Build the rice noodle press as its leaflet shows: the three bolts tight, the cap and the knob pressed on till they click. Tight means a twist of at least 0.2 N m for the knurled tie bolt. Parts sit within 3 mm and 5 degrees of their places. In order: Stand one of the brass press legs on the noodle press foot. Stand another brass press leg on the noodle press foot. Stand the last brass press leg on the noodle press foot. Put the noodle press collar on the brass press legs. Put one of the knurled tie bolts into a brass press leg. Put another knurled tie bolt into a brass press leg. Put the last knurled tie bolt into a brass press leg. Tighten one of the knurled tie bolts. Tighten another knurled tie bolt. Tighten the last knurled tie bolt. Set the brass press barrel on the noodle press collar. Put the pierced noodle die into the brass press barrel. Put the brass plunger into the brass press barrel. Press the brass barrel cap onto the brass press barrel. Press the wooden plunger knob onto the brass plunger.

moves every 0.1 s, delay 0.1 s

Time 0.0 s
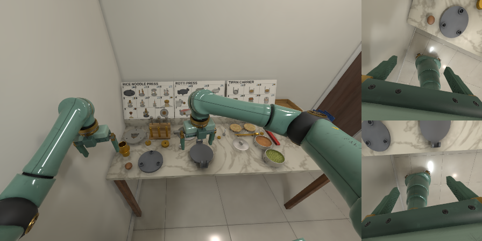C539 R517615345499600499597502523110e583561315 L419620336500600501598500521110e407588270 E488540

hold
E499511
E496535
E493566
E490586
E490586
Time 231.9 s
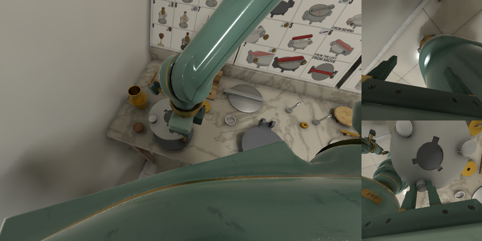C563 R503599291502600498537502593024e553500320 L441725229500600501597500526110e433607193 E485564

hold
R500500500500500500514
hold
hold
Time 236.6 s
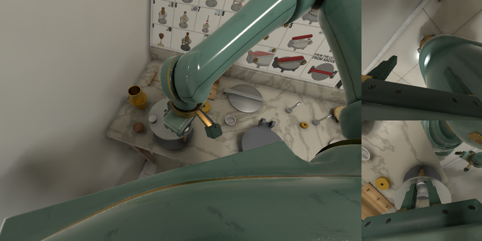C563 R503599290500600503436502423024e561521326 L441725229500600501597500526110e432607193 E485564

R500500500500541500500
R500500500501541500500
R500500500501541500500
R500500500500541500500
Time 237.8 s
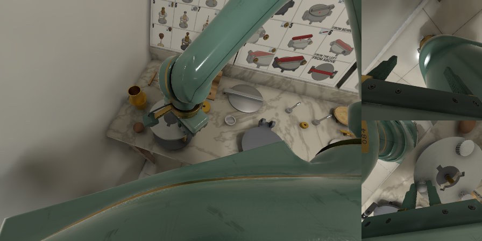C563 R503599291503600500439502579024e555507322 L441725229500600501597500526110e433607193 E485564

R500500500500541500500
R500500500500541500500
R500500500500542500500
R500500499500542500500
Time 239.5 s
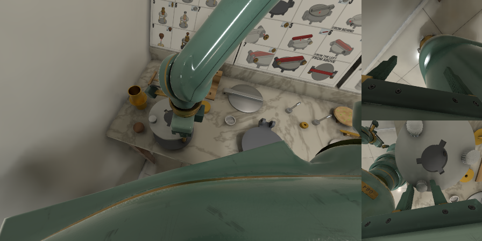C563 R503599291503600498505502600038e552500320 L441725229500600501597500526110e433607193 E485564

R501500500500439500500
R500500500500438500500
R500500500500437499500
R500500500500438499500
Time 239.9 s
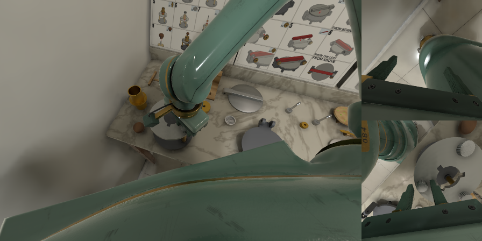C563 R503599290503600500425502566038e556507323 L441725229500600501597500526110e432607193 E485564

R500500500500439500500
R500500500500438500500
R499500500500438500500
R499500500500438500500
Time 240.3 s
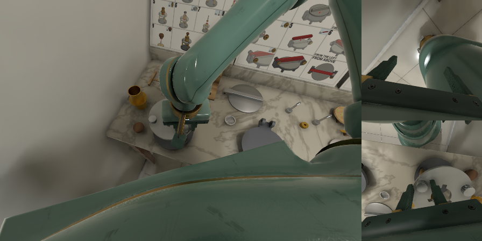C563 R503599290502600503402503483038e558514325 L441725229500600501597500526110e432607193 E485564

R500500500500437500500
R501500500500438500500
R500500500500452500500
R500500499500475500500
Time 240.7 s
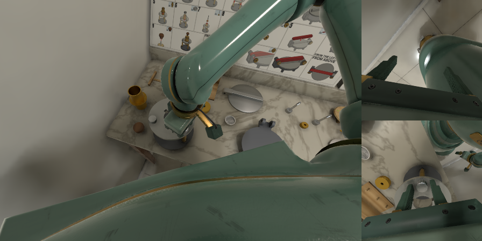C563 R503600290499600504451503413038e561521326 L441725229500600501597500526110e432607193 E485564

hold
R500499500
hold
hold
R500500500
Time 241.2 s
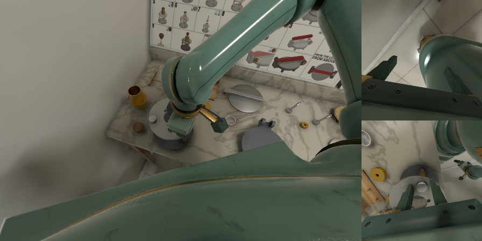C563 R503599290499600504462503408038e562522326 L441725229500600501597500526110e433607193 E485564

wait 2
R500500500500500500495
hold
R500500500500500500495
hold
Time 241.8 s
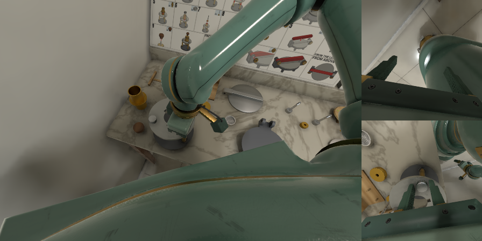C563 R503600290499600504462503408029e562523326 L441725229500600501597500526110e433607193 E485564

R500499499500500500495
hold
R500499500500500500495
hold
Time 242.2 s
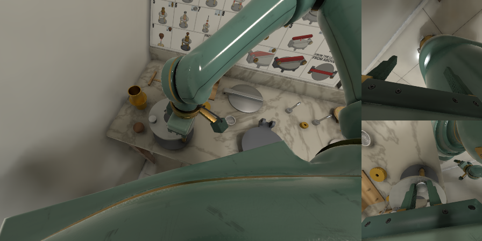C563 R503600290499600504462503408024e562523326 L441725229500600501597500526110e433607193 E485564

R500499500500500500495
R500499500500500500504
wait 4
R500499500500509500500
R500499500500525500500
R500499500500536500500
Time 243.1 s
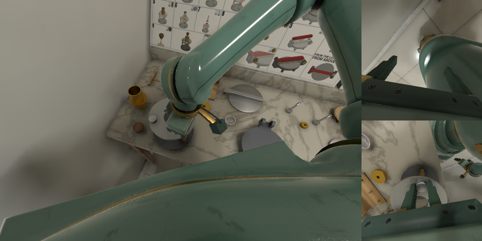C563 R503600290499600504453503412024e562522326 L441725229500600501597500526110e433607193 E485564

R501499500500540500500
R501499500500541500500
R500499500500541500500
R500499499500542500500
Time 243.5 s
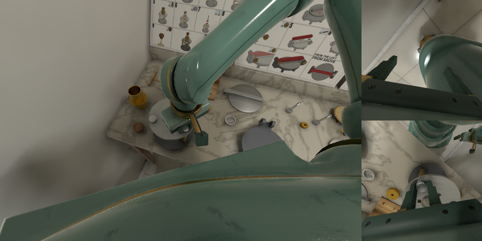C563 R503600290501600503413503452024e560518326 L441725229500600501597500526110e433607193 E485564

R500499499500541500500
R500499499501541500500
R500499499501541500500
R500499499500542500500
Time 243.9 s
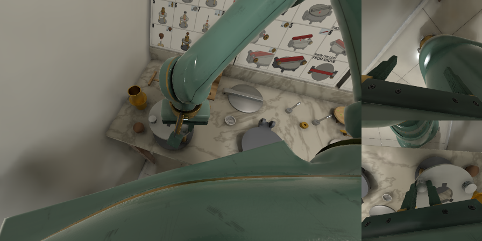C563 R503600290503600503400503509024e558513324 L441725229500600501597500526110e432607193 E485564

R500499499500542500500
R500499499500541500500
R500499499500541500500
R500499499500541500500
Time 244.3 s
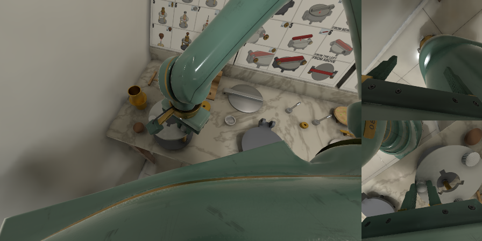C563 R503600291504600501423502564024e555508323 L441725229500600501597500526110e433607193 E485564

R500499499500541500500
R500499499500541500500
R500499499500541500500
R500499499500541500500
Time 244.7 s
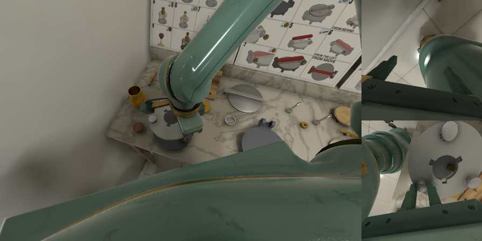C563 R503600291504600498473502596024e553503321 L441725229500600501597500526110e433607193 E485564

R500499499500541500500
R500499499501541500500
R500499499501532500500
R500499499500516500500
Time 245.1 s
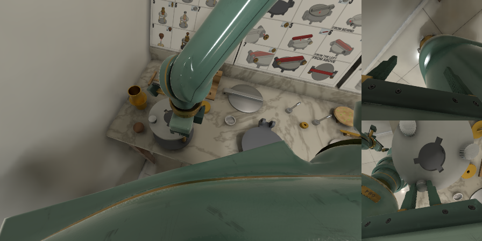C563 R503600291502600497530502595024e551498318 L441725229500600501597500526110e432607193 E485564

hold
R500499499500500500500
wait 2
R500500499500500500514
hold
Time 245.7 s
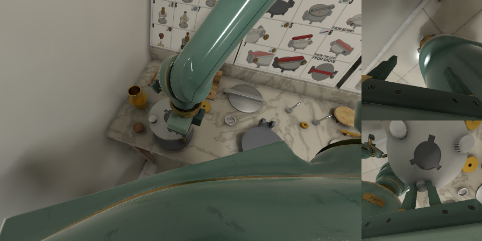C563 R503600291502600497538502592024e550497318 L441725229500600501597500526110e433607193 E485564

hold
hold
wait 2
R500499500500487500500
R500499501500463500500
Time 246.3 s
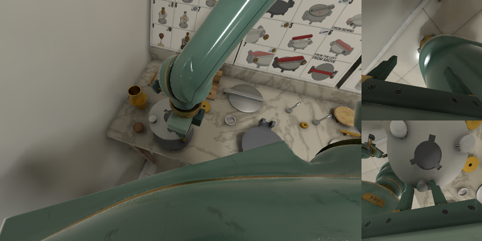C563 R503600291502600497537502593038e550497318 L441725229500600501597500526110e433607193 E485564

R500500501500445500500
R500500500500439500500
R500500500500438500500
R500500500500438500500
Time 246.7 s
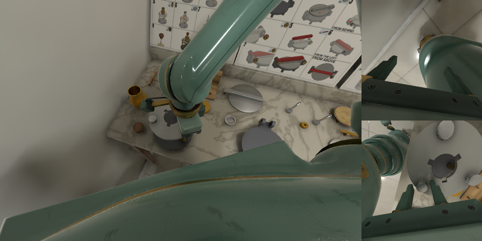C563 R503600291503600499461502592038e553502321 L441725229500600501597500526110e433607193 E485564

R500500500500438500500
R500500500500438500500
R500499499500438500500
R500499499500438500500
